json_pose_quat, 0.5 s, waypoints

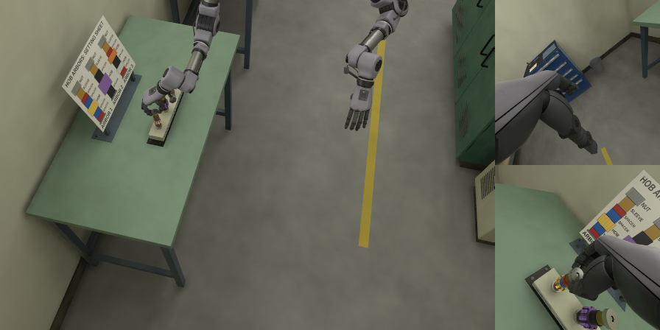R 498 -392 160, 0 1 -100, 38 -93 -1, 23, tips 14 28 124, 22 66 125, 5 65 124, -12 43 56, -28 40 52. L 408 432 305, 0 0 -100, -100 0 0, 96, tips 15 12 123, 26 -105 124, 5 -106 125, -16 -106 122, -40 -102 103. Base. Camera 1511 223 1677, -49 -9 -87, -23 97 3
{"right": {"position": [0.498, -0.392, 0.160], "rotation": [0.004, -0.981, -0.193, -0.003], "gripper": 0.023, "thumb": [0.014, 0.028, 0.124], "index": [0.022, 0.066, 0.125], "middle": [0.005, 0.065, 0.124], "ring": [-0.012, 0.043, 0.056], "little": [-0.028, 0.040, 0.052]}, "left": {"position": [0.408, 0.432, 0.305], "rotation": [0.001, -0.707, 0.707, 0.000], "gripper": 0.096, "thumb": [0.015, 0.012, 0.123], "index": [0.026, -0.105, 0.124], "middle": [0.005, -0.106, 0.125], "ring": [-0.016, -0.106, 0.122], "little": [-0.040, -0.102, 0.103]}, "base": [0.000, 0.000, 0.000]}

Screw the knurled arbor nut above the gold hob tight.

{"right": {"position": [0.499, -0.393, 0.161], "rotation": [0.000, -0.948, 0.318, -0.002], "gripper": 0.008, "thumb": [0.017, 0.042, 0.120], "index": [0.021, 0.058, 0.123], "middle": [0.005, 0.060, 0.123], "little": [-0.027, 0.040, 0.051]}, "left": {"rotation": [0.000, -0.707, 0.707, 0.000]}}
